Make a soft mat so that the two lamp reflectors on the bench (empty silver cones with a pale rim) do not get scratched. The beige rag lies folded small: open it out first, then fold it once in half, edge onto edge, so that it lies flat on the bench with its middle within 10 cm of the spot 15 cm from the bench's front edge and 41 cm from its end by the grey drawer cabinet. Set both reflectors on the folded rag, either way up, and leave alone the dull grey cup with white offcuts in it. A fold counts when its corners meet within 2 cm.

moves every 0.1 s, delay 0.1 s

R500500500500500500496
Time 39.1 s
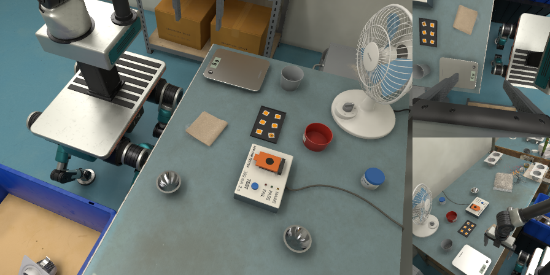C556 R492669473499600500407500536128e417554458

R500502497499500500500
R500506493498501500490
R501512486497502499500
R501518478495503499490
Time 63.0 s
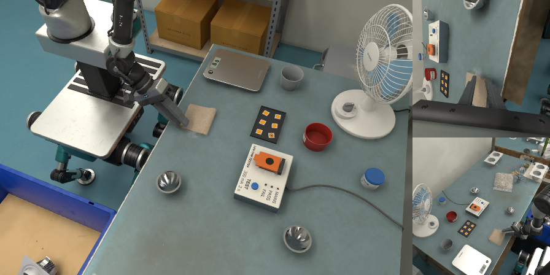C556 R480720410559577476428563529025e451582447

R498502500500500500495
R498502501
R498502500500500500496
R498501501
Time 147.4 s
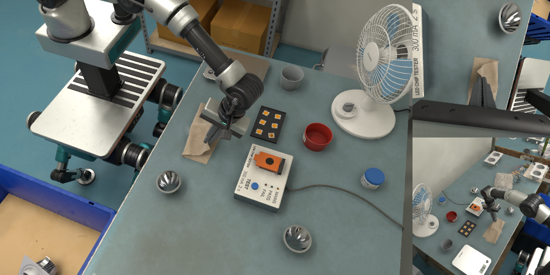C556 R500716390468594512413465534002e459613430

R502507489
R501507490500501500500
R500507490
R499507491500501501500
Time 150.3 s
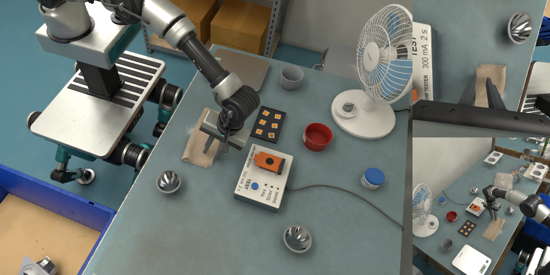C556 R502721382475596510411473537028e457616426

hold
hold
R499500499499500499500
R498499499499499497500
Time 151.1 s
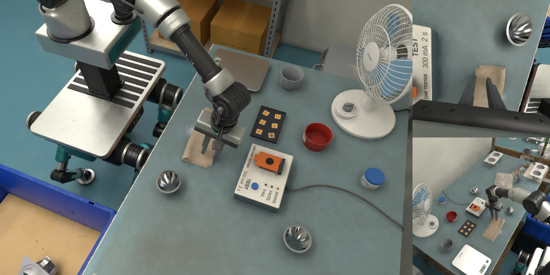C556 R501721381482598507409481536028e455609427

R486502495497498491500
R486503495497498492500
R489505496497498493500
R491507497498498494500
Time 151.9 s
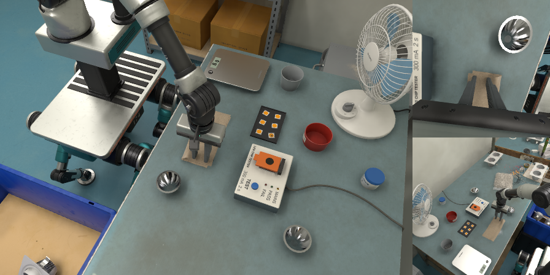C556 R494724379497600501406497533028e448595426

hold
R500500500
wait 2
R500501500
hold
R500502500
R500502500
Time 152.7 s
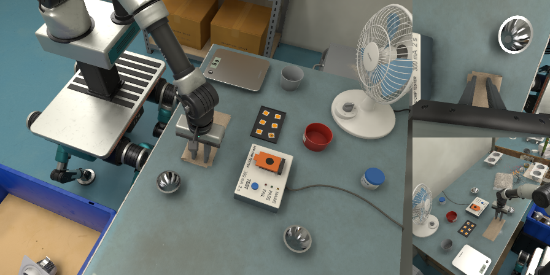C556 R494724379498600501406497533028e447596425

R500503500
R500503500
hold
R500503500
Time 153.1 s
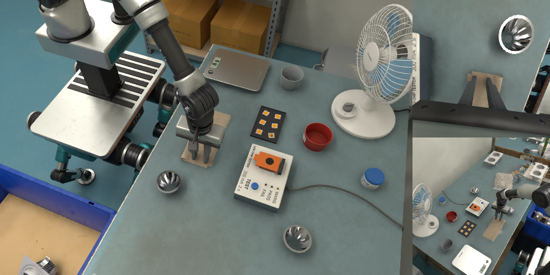C556 R494725379498600501406497533028e448596425

hold
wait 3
R499502501500500501504
hold
R498502501500500500508
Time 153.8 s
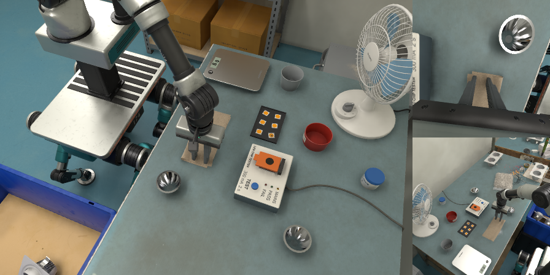C556 R494725379498600501406497533032e448596425

R497502501
R496502501500500500504
R496501502
R497502502500500501504
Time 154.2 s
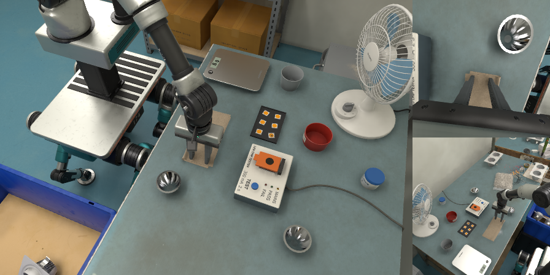C556 R493725379498600500405498533040e447595425

R496502502
R497502501
hold
hold
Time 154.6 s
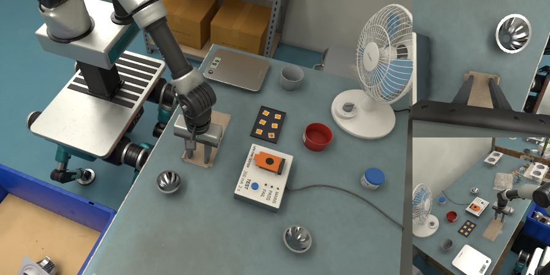C556 R493725380498600500405498533044e447595426

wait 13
R498498500
R498493500501501501503
R497486498
R497479496500501501511
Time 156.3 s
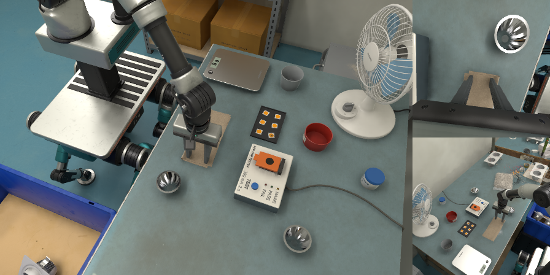C556 R492724380497600501406497533047e447594426

R493475492
R489474489499501499515
R484476484
R481478481500501499512
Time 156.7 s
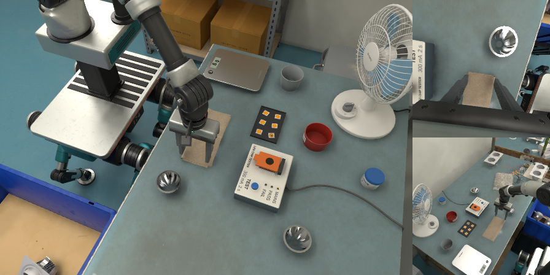C556 R490717377497600500406497534073e444590427

R480482478500501499500
R480485477500501499509
R479490475
R478493474500501500507
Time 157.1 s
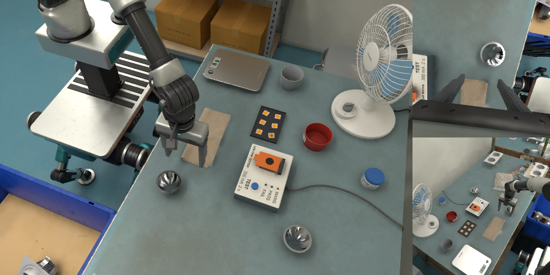C556 R483709369499600500406499535094e439586424

R480496475
R482498478500501500503
R487498483500501500500
R490498487
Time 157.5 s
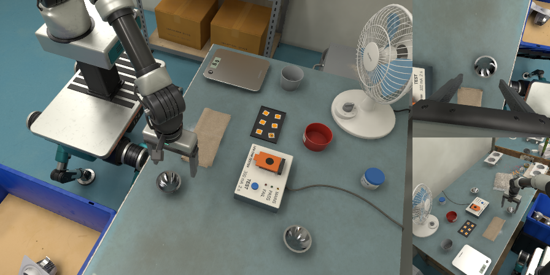C556 R476708361499600500407499536104e435586420

hold
R497500497
hold
hold
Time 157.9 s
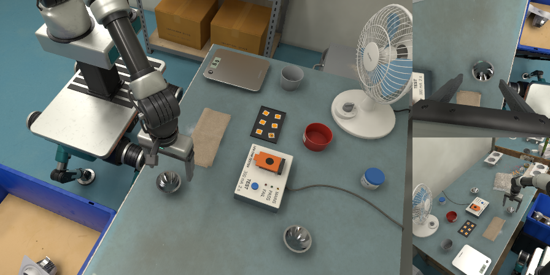C556 R474707359499600500407499536104e433586419

hold
R499502498
R497504497500500500503
R495506494
R494509493500500500493
R494513492
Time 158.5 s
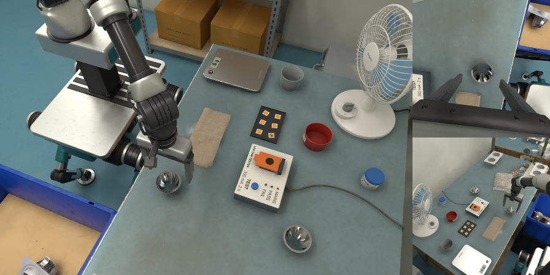C556 R473709358499600500407499536107e433587418

R495517493500500500491
R496519494
R498520497500500500497
R499519498
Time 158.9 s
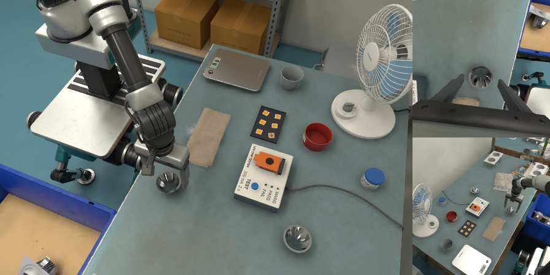C556 R471713356499600501407499536097e433591415

R500518500
R501514500
R501510500
hold
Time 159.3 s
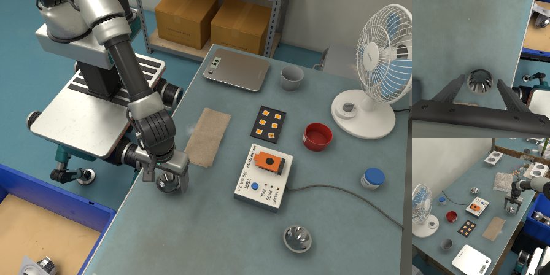C556 R471719355499600501407499536094e434595413

R500502500499500500503
hold
R500500500500500500495
hold
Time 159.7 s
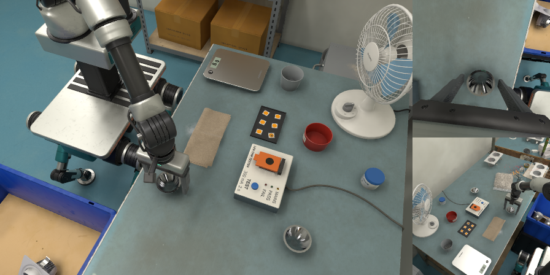C556 R471721355499600500407499536097e434595413

hold
hold
hold
R500500500500500500497
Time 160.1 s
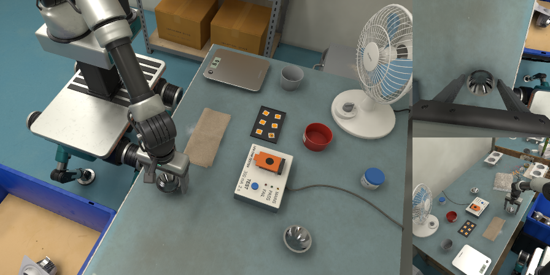C556 R471721355499600500407499536092e434595413

hold
R500500500500500500497
hold
R500500500500500500497
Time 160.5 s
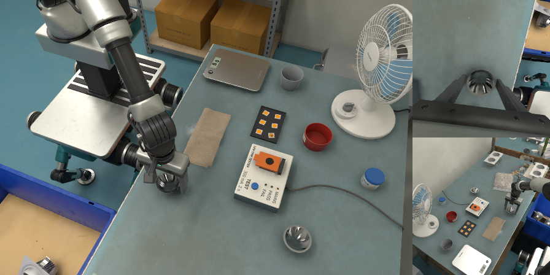C556 R471721355499600500407499536086e434595413

hold
R500500500500500500497
hold
R500500500500500500497
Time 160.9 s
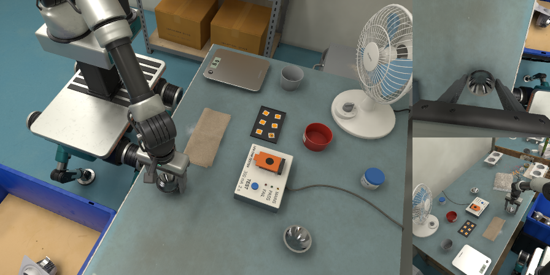C556 R471721355499600500407499536080e434595413

hold
R500500500500500500497
hold
R500500500500500500497
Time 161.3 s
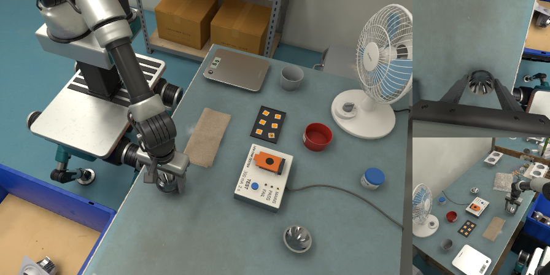C556 R471721355499600500407499536074e434595413

hold
R500500500500500500497
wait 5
R500495500
R501489501
R503482504
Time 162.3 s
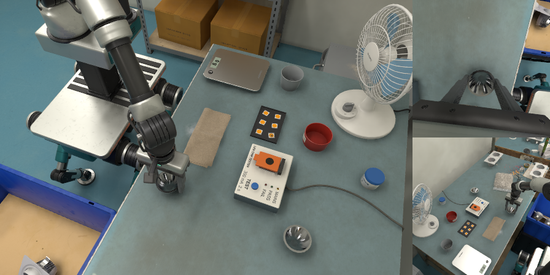C556 R471721355499600500407499536072e434595413

R507477510
R512476517
R517478524
R520485531
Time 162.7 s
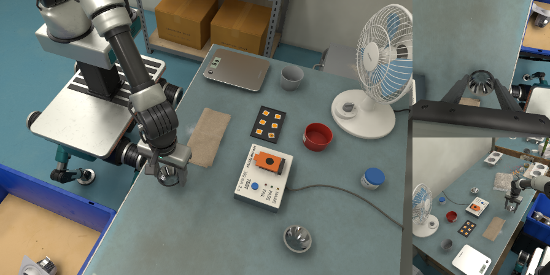C556 R473715357499600500407499536072e434590416

R521492536
R522497538
R522499538
R523499539
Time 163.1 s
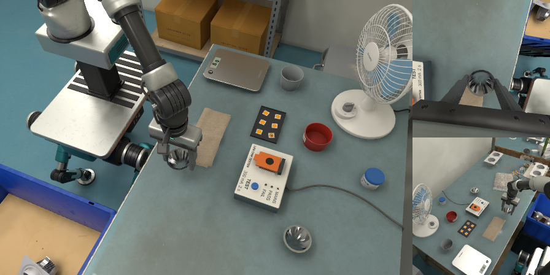C556 R480710369499600500407499536072e437585423

R523499539
R524499539
R523500538
R523500538
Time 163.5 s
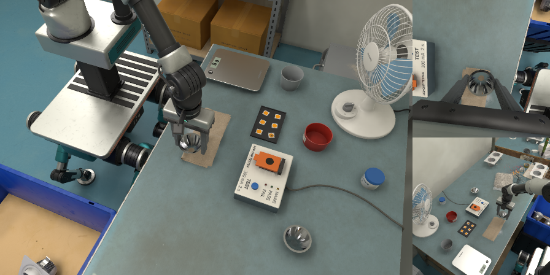C556 R488710382499600500407499537072e441582431

R522501538
R523500538
R523501539
R522504539
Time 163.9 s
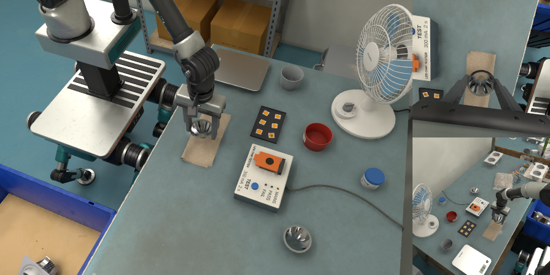C556 R496710395499600500407499537072e445581438

R520509537
R517514532
R514517526
R510517517
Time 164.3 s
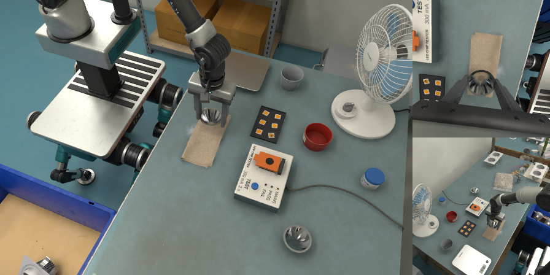C556 R503712407499600500407499537072e449581444

R506515510
R503510505
hold
hold
